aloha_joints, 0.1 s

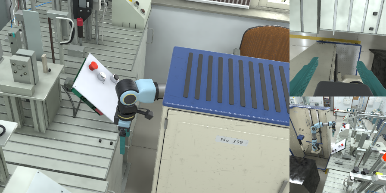R joints 1 -1 25 86 0 94 24, 512 30 1007, 0 0 -100, 0 -100 0, 80. Torso joints 360. Camera 350 978 2044, 8 -76 -64, -98 -16 7
[0.016, -0.016, 0.435, 1.507, 0.006, 1.649, 0.420, 1.00, 0.360]

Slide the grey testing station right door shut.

[0.043, -0.013, 0.461, 1.489, 0.005, 1.664, 0.420, 1.00, 0.336]
